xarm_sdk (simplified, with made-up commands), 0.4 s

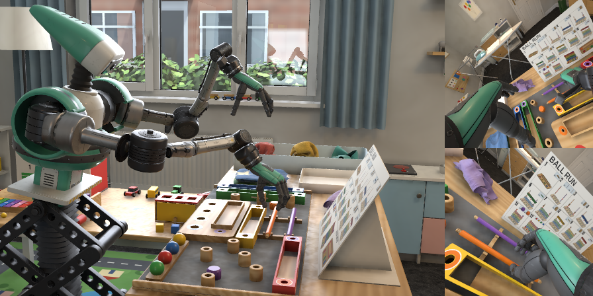R 653 13 82, 0 1 -100, 100 -4 0, 27, tips 15 26 124, 21 68 125, 4 68 125, -12 69 122, -28 70 109. L 567 190 339, 0 0 -100, -100 0 0, 96, tips 15 12 123, 21 -106 124, 4 -106 125, -13 -107 122, -28 -104 102. Base. Camera 731 -1541 549, -14 97 -19, 99 15 1
right.set_servo_cartesian([653.2, 13.0, 82.0, 179.9, -0.5, 87.5])
right.set_gripper_position(239)
right.move_thumb(15.1, 25.9, 124.0)
right.move_index(20.9, 67.8, 125.4)
right.move_middle(4.1, 68.0, 125.1)
right.move_ring(-12.4, 68.6, 121.7)
right.move_little(-27.7, 70.4, 109.5)
left.set_servo_cartesian([567.2, 189.9, 338.9, -179.8, 0.2, -90.0])
left.set_gripper_position(850)
left.move_thumb(15.1, 12.0, 123.1)
left.move_index(21.1, -105.7, 124.2)
left.move_middle(4.0, -106.2, 125.3)
left.move_ring(-12.5, -106.9, 121.5)
left.move_little(-28.1, -104.4, 102.2)
base.move(0.0, 0.0, 0.0)

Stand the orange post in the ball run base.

right.set_servo_cartesian([656.0, 14.6, 80.3, 179.9, -0.5, 87.4])
right.set_gripper_position(242)
right.move_thumb(15.2, 25.1, 124.2)
right.move_middle(4.1, 68.6, 125.2)
right.move_ring(-12.5, 68.5, 121.7)
right.move_little(-27.5, 70.4, 109.4)
left.set_servo_cartesian([567.3, 189.8, 338.8, -179.8, 0.2, -90.0])
base.move(-0.2, 0.0, 0.0)
